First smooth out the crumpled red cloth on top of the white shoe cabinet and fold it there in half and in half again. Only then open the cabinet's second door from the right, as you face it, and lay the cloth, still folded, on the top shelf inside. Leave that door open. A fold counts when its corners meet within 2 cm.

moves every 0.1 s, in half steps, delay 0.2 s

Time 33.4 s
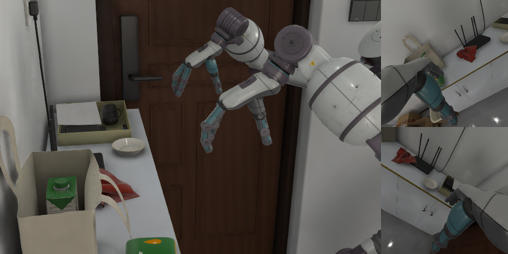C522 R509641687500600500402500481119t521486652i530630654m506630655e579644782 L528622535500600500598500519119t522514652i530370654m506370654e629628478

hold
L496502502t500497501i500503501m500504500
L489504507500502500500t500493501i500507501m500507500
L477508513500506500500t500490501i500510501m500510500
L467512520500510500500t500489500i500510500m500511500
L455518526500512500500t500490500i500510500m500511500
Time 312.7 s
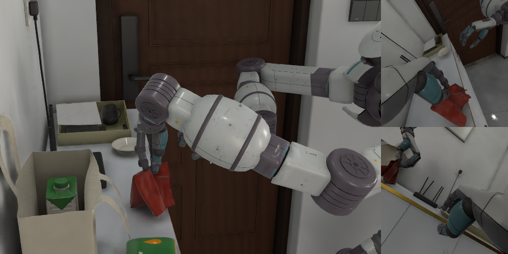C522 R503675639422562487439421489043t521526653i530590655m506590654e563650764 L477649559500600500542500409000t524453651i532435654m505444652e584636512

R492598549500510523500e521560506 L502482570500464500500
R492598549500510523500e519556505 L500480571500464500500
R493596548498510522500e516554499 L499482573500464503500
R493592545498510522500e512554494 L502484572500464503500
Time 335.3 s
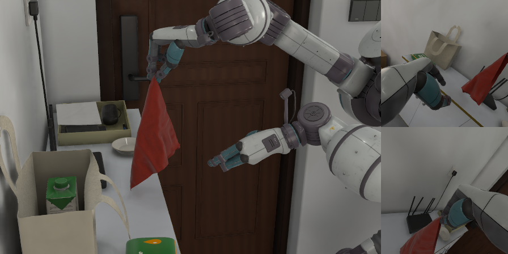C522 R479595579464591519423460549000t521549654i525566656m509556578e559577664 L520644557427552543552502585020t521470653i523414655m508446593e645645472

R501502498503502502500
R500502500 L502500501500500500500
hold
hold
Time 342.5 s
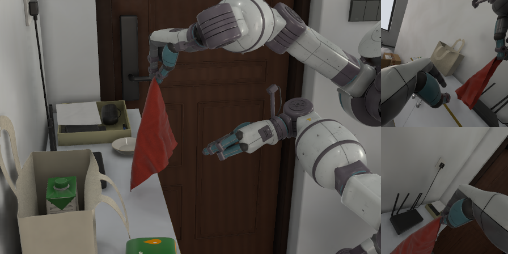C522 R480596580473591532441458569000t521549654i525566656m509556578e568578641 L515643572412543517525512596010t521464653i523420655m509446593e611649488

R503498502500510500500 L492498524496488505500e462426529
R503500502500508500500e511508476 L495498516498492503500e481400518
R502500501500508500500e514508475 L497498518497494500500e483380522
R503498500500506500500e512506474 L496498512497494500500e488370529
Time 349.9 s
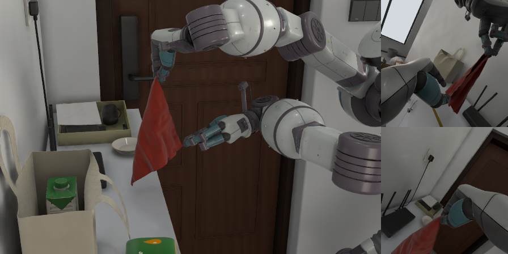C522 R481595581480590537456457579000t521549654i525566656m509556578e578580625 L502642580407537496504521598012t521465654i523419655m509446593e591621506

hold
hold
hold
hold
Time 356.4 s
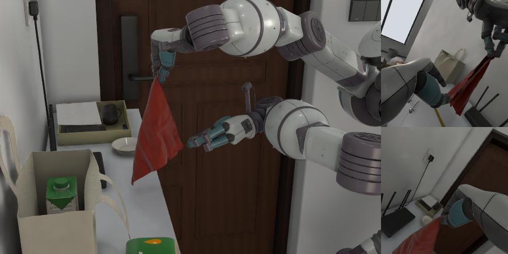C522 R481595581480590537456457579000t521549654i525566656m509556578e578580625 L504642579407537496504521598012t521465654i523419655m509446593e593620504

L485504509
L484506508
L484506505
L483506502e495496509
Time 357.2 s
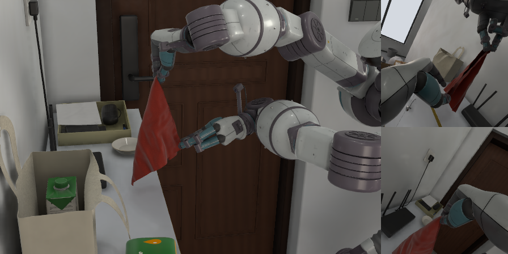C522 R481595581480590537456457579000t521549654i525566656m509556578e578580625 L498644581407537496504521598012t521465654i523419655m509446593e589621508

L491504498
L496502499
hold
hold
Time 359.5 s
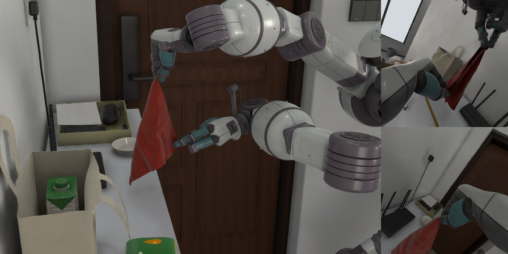C522 R481595581480590537456457579000t521549654i525566656m509556578e578580625 L495645582407537496504521598000t521451654i524432656m509446592e588622510

Lm500500496
Lm500500496
Lm500500496
Lm500500496
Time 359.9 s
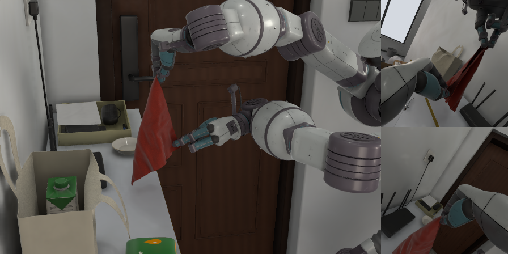C522 R481595581480590537456457579000t521549654i525566656m509556578e578580625 L495645582407537496504521598000t522451655i526432656m509446587e588622510

Lm500500496
Lm500500497
Lm500499497
hold
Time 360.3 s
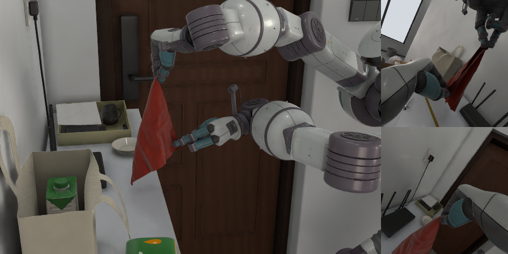C522 R481595581480590537456457579000t521549654i525566656m509556578e578580625 L495645582407537496504521598000t522451655i526433656m509445581e588622510

hold
hold
R500500500498496499500 L501498493498502499500
R500500500497492500500 L502496484495506496500
R503500500496486499500e491464551 L504492472491512493500e537480465
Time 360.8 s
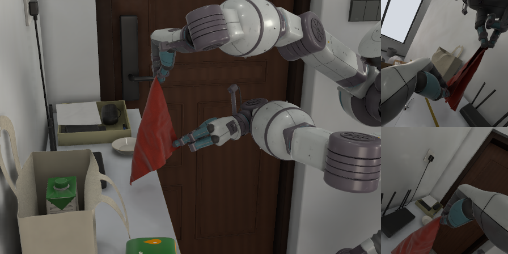C522 R481595581480590537456457579000t521549654i525566656m509556578e578580625 L495645582407537496504521598000t522451655i526433656m509444578e588622510

R506500499494478498500e482458572 L503488460486516489500e552472452
R506500499491472498500e478456587 L505484448483520487500e569474440
R506500499488468499500e478460594 L505484441481524482500e581480434
R506500499488466499500e472472595 L505480438481524482500e589482435
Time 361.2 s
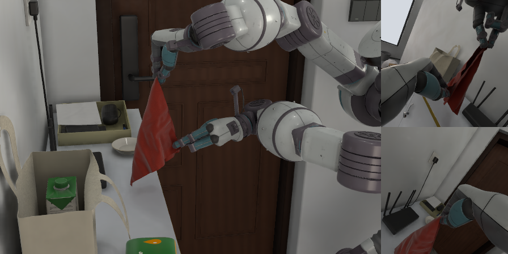C522 R482596581477592533448460575000t521549654i525566656m509556578e576573635 L495643577409542500513527595000t522451655i526433656m509444578e595618503

R506502499488466499500e469484592 L505480438481524482500e588484439
R504502501488466499500e464496589 L504480440479526481500e587488443
R504504501490466497500 L504480442479526481500e585490452
R504510501490466497500e469508582 L502480446481524482500e576490460
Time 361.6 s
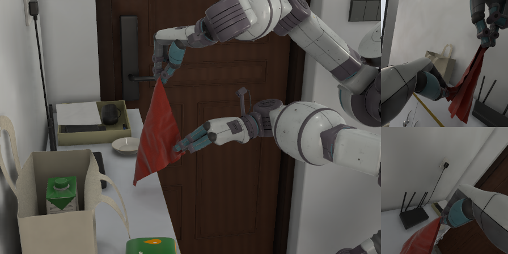C522 R483596580471594520430465562000t521550654i525566656m509556578e570567655 L496640564416554508533538587000t522451655i526432656m509444578e613614490

R506510502491466498500e463522583 L501476450481524482500e567490469
R506514505488468499500e459534582 L499474456481526482500
R505518506488468499500e458544581 L498474460481526482500e550502478
R506518505490466497500e458552577 L498474460481524482500e540512481
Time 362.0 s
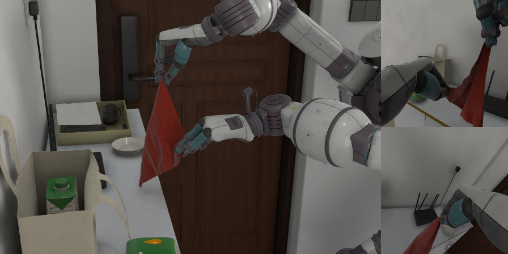C522 R484597579468595506416469545000t521550654i525566656m509556578e563568673 L497636553426566513553544573000t522451655i526432656m509444578e629612481

R505518504490466497500e462556572 L498472460479524484500e532514485
R505518504491466498500e472548569 L498472460479524484500e524512488
R505520504491466498500 L498472463481524482500e518502493
R505522504488466499500 L497472468481524482500e511500496
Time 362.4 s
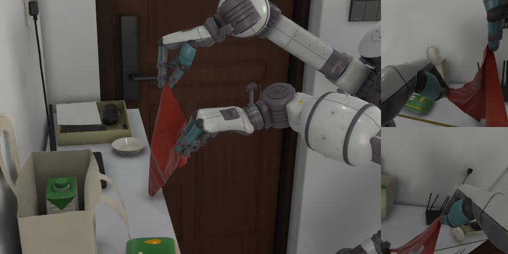C522 R486601580470595491407473525000t521550654i525566656m509556578e555579689 L498631544439578515571545554000t522451655i526432656m509444578e638613477

R504526505490466497500 L498470473479526484500e503498500
R502530504490466497500 L497472478478524483500e499492502
R499534502490466497500 L497472478481524482500e487490507
R499534502490466497500 L495472481481524482500e481494508
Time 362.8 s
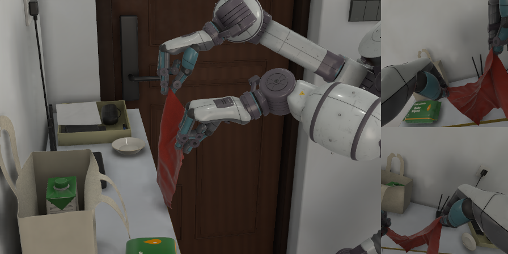C522 R487605580475594477403474502000t521550654i525566656m509556578e551587703 L498626537452587512585542533000t522451654i526432656m509444578e640614476

R499534502490466497500 L496472482479524484500e476490512
R500530503491470498500 L498474486481522485500e481484511
R500528503491476498500 L500478487484518488500
R500520500493482499500 L500484490489512491500
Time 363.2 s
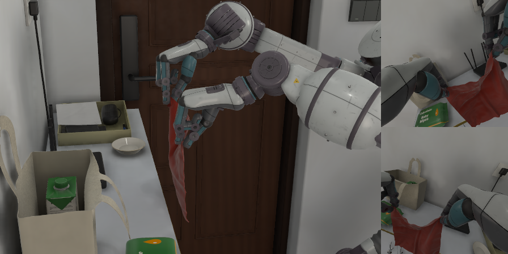C522 R488612579483592466405475479000t521550654i525566656m509556578e548597714 L498620533466594506594533511000t522451654i526432656m509444578e637612478

R497514500496488499500 L499492492492508494500
L498496496
R500504500498498499500
hold
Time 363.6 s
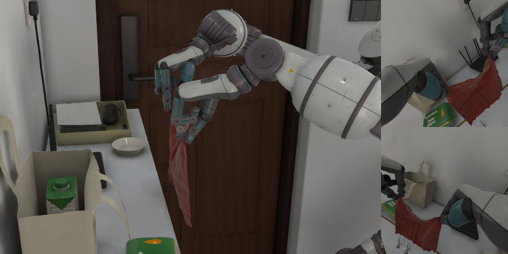C522 R488616580489591460409474467000t521550654i525566656m509556578e547604719 L498616530473596501596527498000t522451654i526432656m509444578e634609480

R500500500
hold
hold
hold
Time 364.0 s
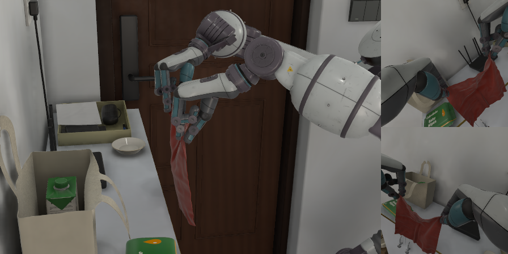C522 R488616579489590459409474467000t521550654i525566656m509556578e546605720 L498616530473596500596527498000t522451654i526432656m509444578e634609480

hold
hold
hold
hold
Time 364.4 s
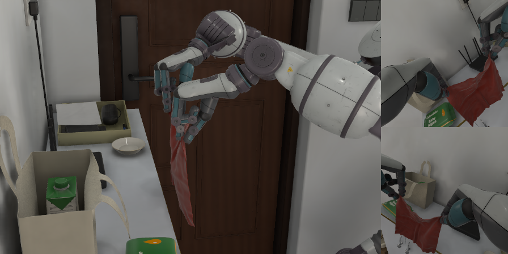C522 R488616579489590459409474467000t521550654i525566656m509556578e546605720 L498616530473596500596527498000t522451654i526432656m509444578e634609480

hold
hold
hold
hold
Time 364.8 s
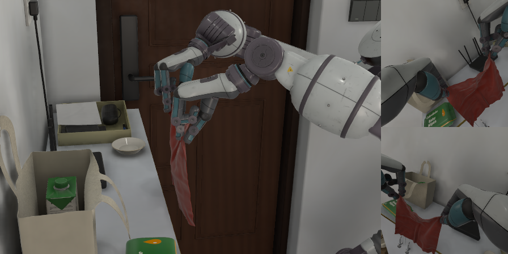C522 R488616579489591459409474467000t521550654i525566656m509556578e546605720 L498616530473596500596527498000t522451654i526432656m509444578e634609480

hold
hold
hold
hold
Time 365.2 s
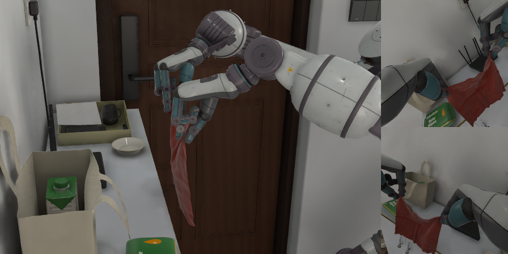C522 R488616579489590459409474467000t521550654i525566656m509556578e546605720 L498616530473596500596527498000t522451654i526432656m509444578e634609480

hold
hold
hold
R499508502503500500500 L500510500498502499500
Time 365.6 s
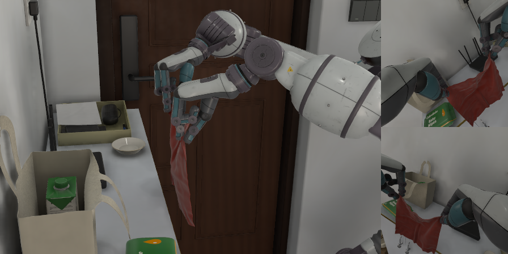C522 R488616579489590459409474467000t521550654i525566656m509556578e546605720 L498616530473596500596527498000t522451654i526432656m509444578e634609480

R499520502504500501500 L498522499497502498500
R496536502506500502500 L495540496497502498500
R492550504506500502500 L492554497495502496500
R486562505508500503500e496518502 L485568496494504495500e493512499
R479572501510500503500e494518495 L478576496492504494500e488512503
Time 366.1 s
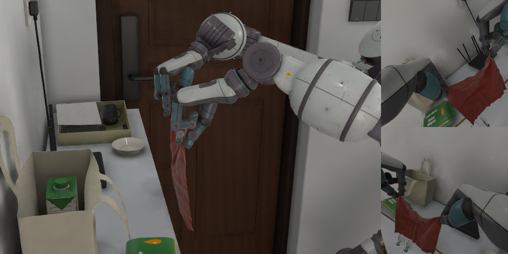C522 R488621580489592461409475466000t521550654i525566656m509556578e546606720 L498621530474597499597525496000t522451654i526432656m509444578e634610480

R468576498510500503500e491522485 L471576495491504495500e478516506
R462576493510502503500e489524479 L461578495492504497500e471520508
R453572492510502503500e488524473 L451576495492504497500e465514513
R447570490510502500500e487526467 L446572494492504497500
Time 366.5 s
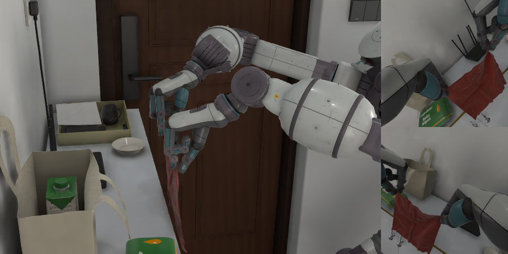C522 R483636581487594468410475464000t521550654i525566656m509556578e545611719 L493637529478597494597521492000t522451654i526432656m509444578e631614480

R440566489510502500500e488524463 L439564493492504497500
R437560487509502502500e487522455 L434560494491504495500
R433556486509502505500e487522455 L431554492490502497500
R430548486509504505500e489522446 L428550492491502498500
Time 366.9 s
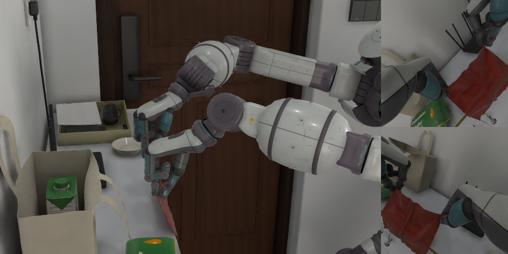C522 R472651579486596475410477464000t521550654i525566656m509556578e542616711 L482652527481598490598517488000t522451654i526432656m509444578e621616484

R430544486509504502500e492522445 L428542492493502499500
R430538486508502503500e493518444 L428536492494502498500
R430528486508502503500e497512442 L429528493494502498500
R434522487508502503500 L431524495493502499500
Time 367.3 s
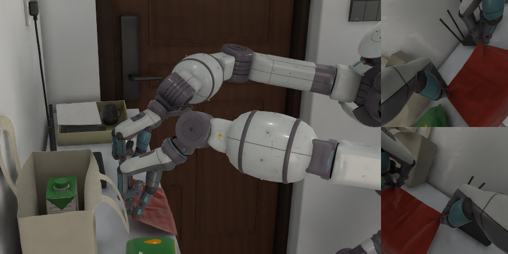C522 R459661576484597482409478464000t521550654i525566656m509556578e540621700 L469662525484598484598514486000t522451654i526432656m509444578e608619492

R437520487508502503500 L434520494493502499500
R439520488508502503500 L436520494494502501500
R445518490506502502500 L444516494494504501500
R452516490505502504500 L451514495496504499500
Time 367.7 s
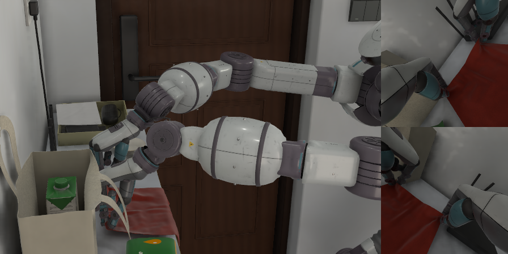C522 R442668573483598488409480463000t521550654i525566656m509556578e539625686 L452669523486597480598510483000t522451654i526432656m509444578e595622502

R463508492 L462508496496502499500
R474506495 L474508498
R482504497 L481504498
R490504497502500501500 L487504500
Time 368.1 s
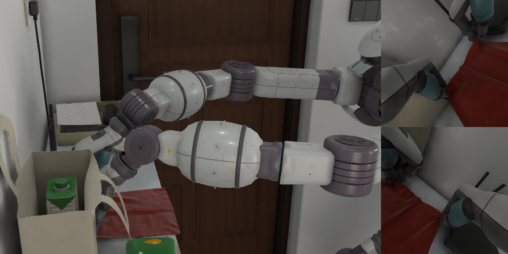C522 R431671571482598492409480464000t521550654i525566656m509556578e540628674 L441673522487597478598508481000t522451654i526432656m509444578e585625512

R494502498
hold
hold
hold
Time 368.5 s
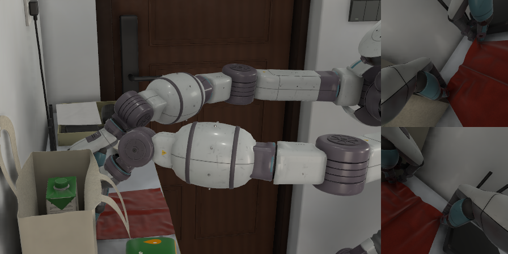C522 R429672570481598493409480464000t521550654i525566656m509556578e540630670 L438674521487596477598508481000t522451654i526432656m509444578e582626515

hold
hold
R503494500 L501494498
R504486501499500502500e500484510 L504486498502500501500e505488494
R509474502499500504500 L508474499502500504500e517482485
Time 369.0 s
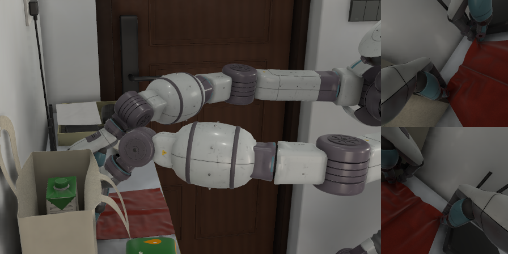C522 R429672570481598493409480464000t521550654i525566656m509556578e540630670 L438674521487596477598509481000t522451654i526432656m509444578e583626515

R516466505498500506500 L516464499505498506500
R526460505498500506500 L526458500508498509500
R534460506496500505500 L534458501510496510500
R545464507496500505500 L544464501513494510500
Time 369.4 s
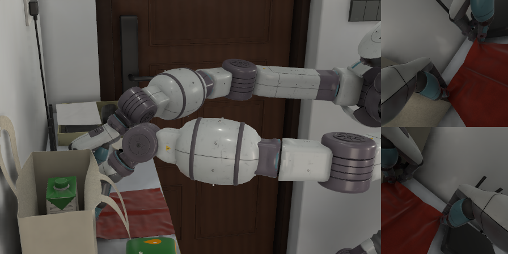C522 R430668571479597492410477464000t521550654i525566656m509556578e540626674 L439670521485596478598511481000t522451654i526432656m509444578e585623512

R551470509498500506500e500474556 L552472502514494511500
R555478510498500506500e501476554 L559478503514494511500
R559482508497500508500e501480554 L562482502514494511500
R563490511497500508500e503486555 L563490503514494511500
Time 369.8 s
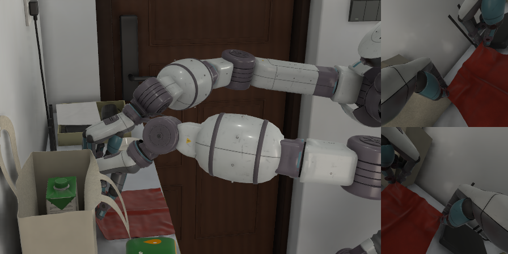C522 R438660572474596490411472465000t521550654i525566656m509556578e540621685 L447662522478596485597520486000t522451654i526432656m509444578e597621500

R561496512498500506500e504492551 L563496503513496513500
R557502511498500506500e504492544 L559504503511496511500
R554506509498500506500e503498538 L556508503510496510500
R548506507498500506500e502500530 L548508504509498507500
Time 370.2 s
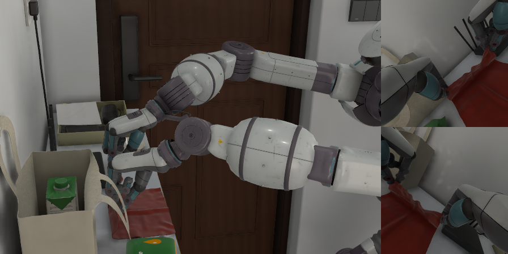C522 R452657575467594487413465466000t521550654i525566656m509556578e540617698 L462658523468594493595532493000t522451654i526432656m509444578e612622488

R538510507498500503500e502502524 L539510505508498506500e525506484
R528508504498498503500 L526508505506498505500e528510484
R515508504 L517508501505500504500t502478492
R506504502 L507504498
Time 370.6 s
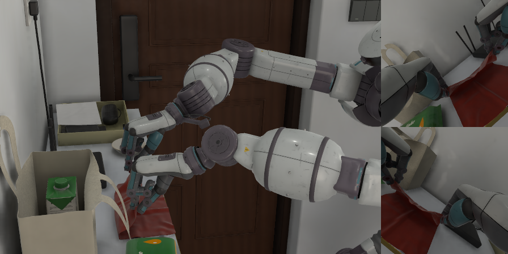C522 R463658577463592485415460467000t521550654i525566656m509556578e541617705 L472659525461592498592539498000t522451654i526432656m509444578e623625481

hold
hold
hold
hold
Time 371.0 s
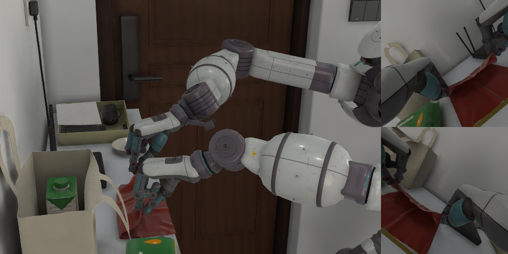C522 R465659577462591485415459466000t521550654i525566656m509556578e541618707 L474660525460591500591540499000t522451654i526432656m509444578e626627480

hold
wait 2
R504502501499502502500 L506502502499500502500
R510506500 L513506503
R516512502499502504500 L522512502501498506500
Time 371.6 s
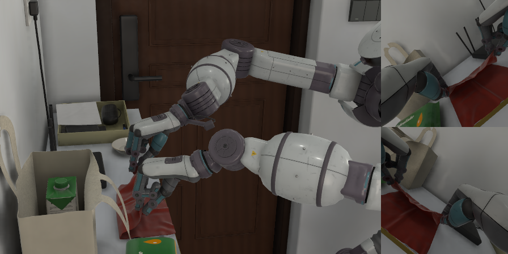C522 R465659577462591485415459466000t521550654i525566656m509556578e541618707 L474660525460592500592540499000t522451654i526432656m509444578e626627480

R522516504499502507500 L528516504501496508500
R529522505498502506500 L535522504499496507500
R532524504498502506500e500510513 L536524505499498507500e519512492
R531526506498502506500e500510510 L535528504499498507500e534518486
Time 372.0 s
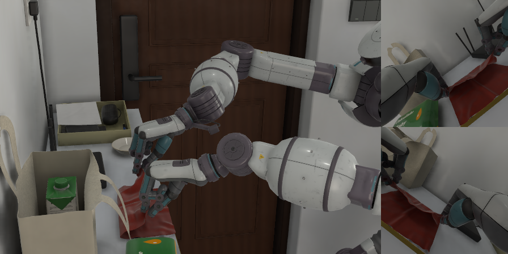C522 R468661578459590485416456468000t521550654i525566656m509556578e541620708 L478662526456590500590544500000t522451654i526432656m509444578e630629478

R529526505498502506500e500510510 L532528504501498506500e530520488
R525526504499502504500e499514507 L528528504502498504500
R519524505499502504500 L520526503502500504500
R513520503 L513520503500500503500
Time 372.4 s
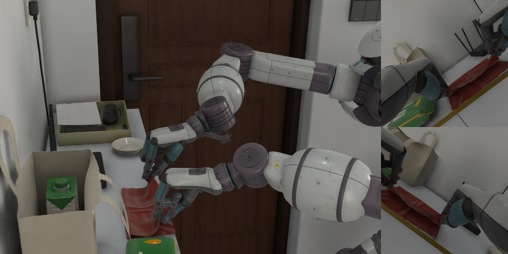C522 R475666579455588483418452470000t521550654i525566656m509556578e541622711 L486667527452588498588548502000t522451654i526432656m509444578e637633475

R509520502 L509518502
R504512501 L504512501
R503508502 L503508500
L503502500
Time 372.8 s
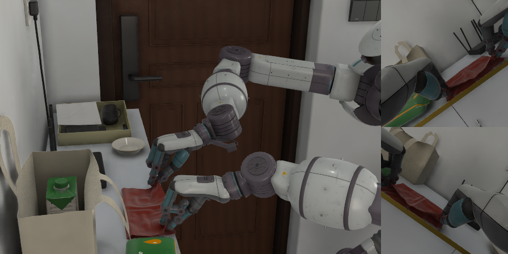C522 R478671580453586483418450471000t521550654i525566656m509556578e540625712 L489672527450586498586550502000t522451654i526432656m509444578e640636474

hold
hold
hold
Rt502517494i503483494m500500501 Lt502481493i502519493m500500501
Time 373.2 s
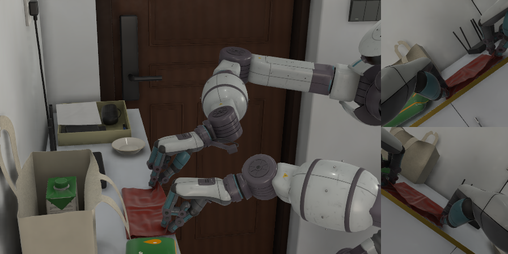C522 R478672580453587483418450471000t521550654i525566656m509556578e540626712 L490673527450587498587550502000t522451654i526432656m509444578e640636473

Rt502506497i501494497m500499506 Lt501492496i500507496m500501506
Rt501494499i499507500m500500507 Lt500506499i498495499m500502510
Rt500489499i498512499m500498510 Lt500510499i498488500m500500508
Rt501488500i498512500m500499509 Lt500512500i498490500m500499508
Rt500492500i499507500m500500506 Lt500507500i499494500m500500503
Rt501498500i500502500m500500503 Lt500504500m500500503
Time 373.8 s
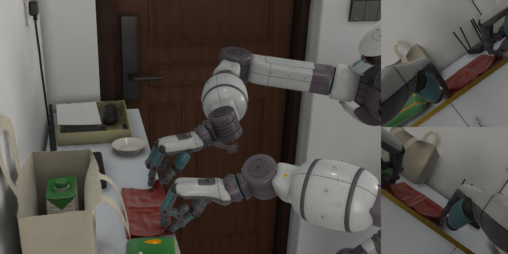C522 R478672580453587483418450471000t521545653i524571655m509555586e540626712 L490673527450587498587550502000t521455653i524428655m509446587e640636473

Rt500501500m500500502 Lt500503501i500501500m500500502
R501498498t500501500m500500501 L500500500t500504501
L502498501
R500496500
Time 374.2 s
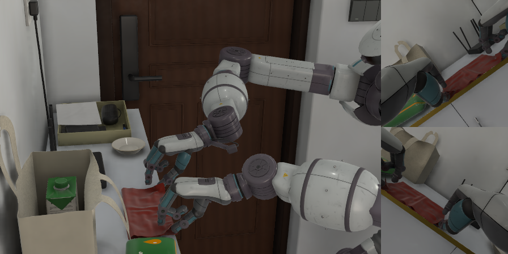C522 R478672580453587483418450471007t521538653i524578655m509554592e540626712 L490673527450587498586550502006t521460653i523422655m509446592e640636473

R502496501 L503496500
R503494500 L503494500
R503494500 L503494500t501500500
R506492502 L506494502t500499500
